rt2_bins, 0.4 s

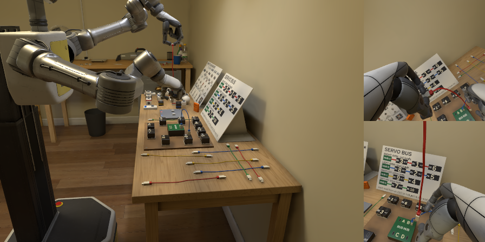R 592 -33 970, 0 44 -90, 100 -6 -3, 16, tips 16 28 122, 18 73 123, 7 47 80, -11 43 71. L 600 48 1204, 0 1 -100, -100 0 0, 0, tips 18 -39 122, 19 -63 123, 7 -48 68, -11 -46 60. Base. Camera 494 -1168 1285, 12 93 -35, 99 -12 1

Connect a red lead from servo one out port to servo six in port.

0 129 137 124 128 130 127 216 128 128 128 128 128 128 128 128 128 128 128 128 128 128 128 128 128 128 255 128 128 128 128 128 128 128 128 128 128 128 128 128 128 128
